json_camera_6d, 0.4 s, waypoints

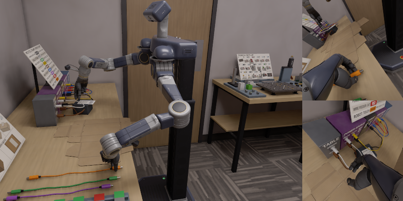R -464 -20 1427, -2 100 -5, -50 3 86, 24, tips 14 27 125, 24 66 125, 7 66 125, -10 40 66, -21 39 60. L -167 307 1038, 3 91 42, 31 39 -87, 11, tips 15 -32 124, 23 -57 125, 6 -58 125, -10 -41 58, -21 -41 52. Base. Camera 667, 2 -94 -35
{"right": {"position": [-0.464, -0.020, 1.427], "rotation": [-0.863, -0.041, -0.503, -0.504, 0.034, 0.863], "gripper": 0.024, "thumb": [0.014, 0.027, 0.125], "index": [0.024, 0.066, 0.125], "middle": [0.007, 0.066, 0.125], "ring": [-0.010, 0.040, 0.066], "little": [-0.021, 0.039, 0.060]}, "left": {"position": [-0.167, 0.307, 1.038], "rotation": [0.949, -0.162, 0.271, 0.314, 0.391, -0.865], "gripper": 0.011, "thumb": [0.015, -0.032, 0.124], "index": [0.023, -0.057, 0.125], "middle": [0.006, -0.058, 0.125], "ring": [-0.010, -0.041, 0.058], "little": [-0.021, -0.041, 0.052]}, "base": [0.000, 0.000, 0.000]}

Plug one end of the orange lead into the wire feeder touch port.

{"right": {"position": [-0.464, -0.020, 1.427], "rotation": [-0.863, -0.037, -0.504, -0.505, 0.034, 0.862], "gripper": 0.024, "thumb": [0.014, 0.026, 0.125], "index": [0.025, 0.066, 0.125], "middle": [0.007, 0.067, 0.125], "ring": [-0.010, 0.041, 0.066], "little": [-0.021, 0.039, 0.060]}, "left": {"position": [-0.164, 0.279, 1.040], "rotation": [0.950, -0.152, 0.273, 0.312, 0.402, -0.861], "gripper": 0.000, "thumb": [0.017, -0.052, 0.118], "index": [0.022, -0.047, 0.122], "middle": [0.005, -0.050, 0.121], "ring": [-0.010, -0.042, 0.056], "little": [-0.021, -0.041, 0.051]}, "base": [0.000, 0.000, 0.000]}
